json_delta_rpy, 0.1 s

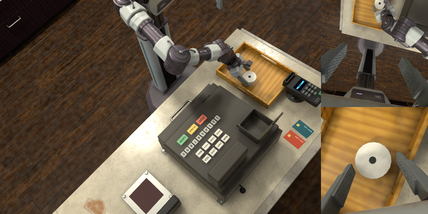R 577 42 961, 42 29 -86, 58 -82 0, 81. L 444 48 1430, 0 0 -100, 0 -100 0, 104. Camera 1054 -724 2412, -43 21 -88, 70 69 -18

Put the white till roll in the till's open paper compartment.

{"right": {"position": {"x": 1.6, "y": 2.0, "z": -4.0}}}
